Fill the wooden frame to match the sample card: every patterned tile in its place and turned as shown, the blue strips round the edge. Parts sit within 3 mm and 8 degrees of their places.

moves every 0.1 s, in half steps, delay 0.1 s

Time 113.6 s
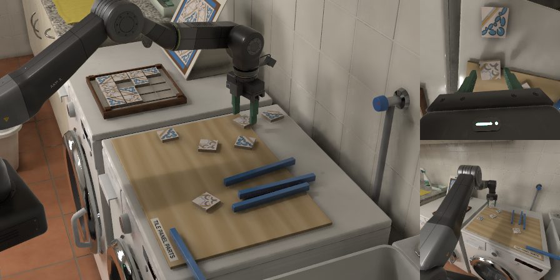C532 R526725638500600500563500423062e446634603

R498506499
R499502498
R499500498
hold
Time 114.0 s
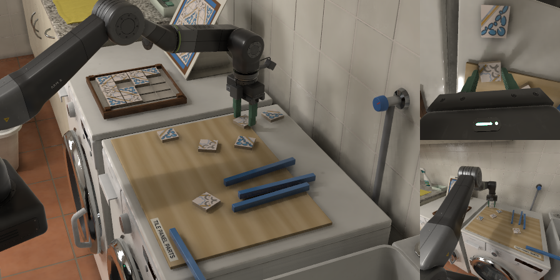C532 R526727638500600500563500423048e447635603

hold
R498484499500500500490
R495468503501500498490
R483450516501502498500
R466440530500504500500
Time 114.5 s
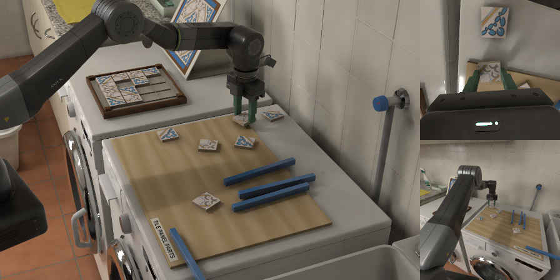C532 R526724638500600500563500423048e446633603

R446446548500506500500
R431462563500508500500
R423476569500508500500
R422484571499508502500
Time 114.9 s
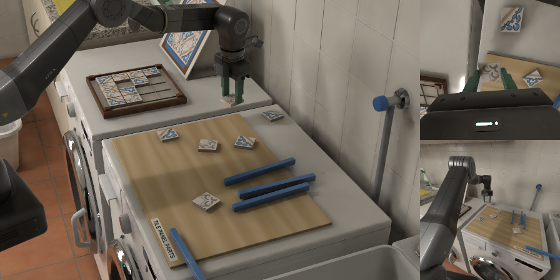C532 R515713649500600500560500420048e438624606

R422490571499510502500
R424496571500510500500
R422498571500510500500
R422498571502510501500
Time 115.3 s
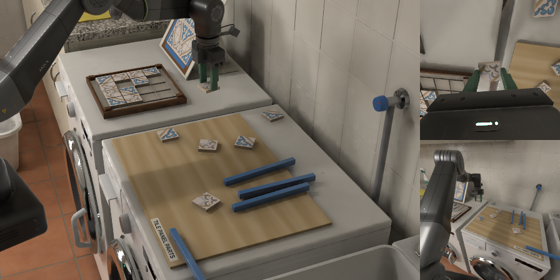C532 R498711665500600500554500416048e428620614

R422498571502508501500
R422498571500508500500
R422500571500510500500
R422502571502510501500
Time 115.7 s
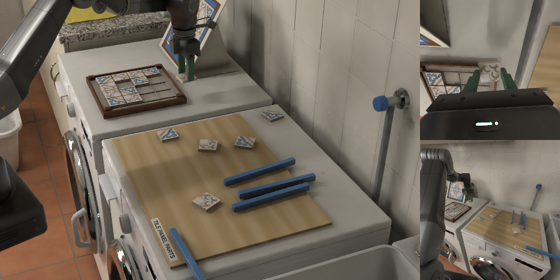C532 R481711681500600500548500412048e418619621

R425506569502510501500
R428510566500510500500
R438516554500508500500
R452520542502508501500
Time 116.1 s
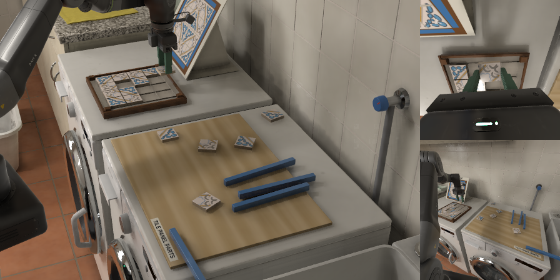C532 R464713696500600500540500408048e409622629

R472522523502506501500
R489516509500504500500
R496508501
hold
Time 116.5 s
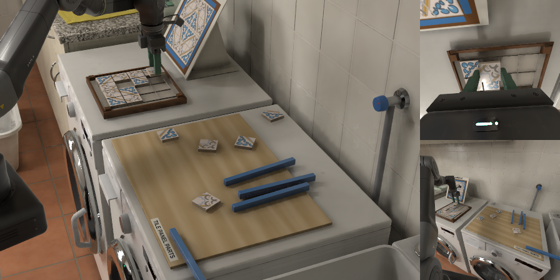C532 R458718703500600500536500407048e406626633

hold
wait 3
R501496496
hold
R501496496
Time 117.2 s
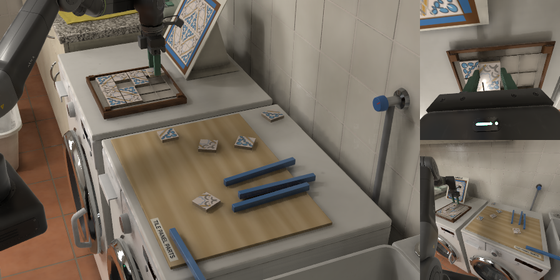C532 R457718703500600500536500407048e406626633

hold
hold
R499506498
R499514498
R499518496
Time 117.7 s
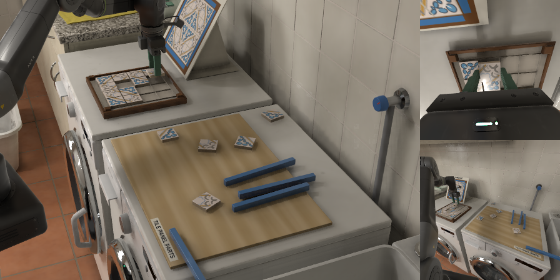C532 R457719703500600500536500407048e406627633

R501516496
R501514498
R499510498
R499504498
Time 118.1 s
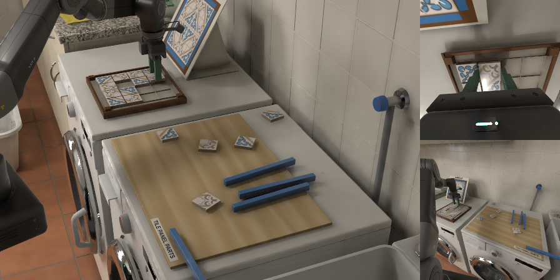C532 R458723703500600500536500407048e407628634

R499500498
R499500498
hold
hold
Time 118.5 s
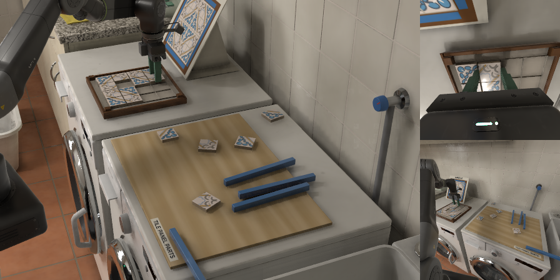C532 R457724703500600500536500407048e406629634

hold
R501498498502500501515
R501498498502500501514
R499498496500500500500
hold
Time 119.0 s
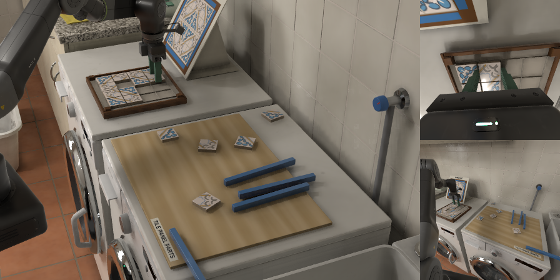C532 R458724703500600500536500407060e407629634

R499498498
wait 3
R501484498
R504470495
R522456484501498498500
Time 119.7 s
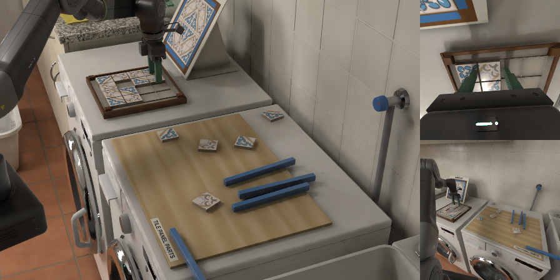C532 R458723703500600500536500407062e406628634

R544450471501498496500
R567458457502498494500
R582472449502496494500
R588482445504496493500
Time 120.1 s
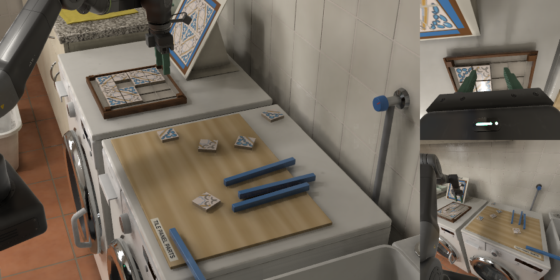C532 R467714697503600501537500407062e410623629

R588488445504494493500
R588492445502494492500
R589496447503496490500
R589498445505496491500
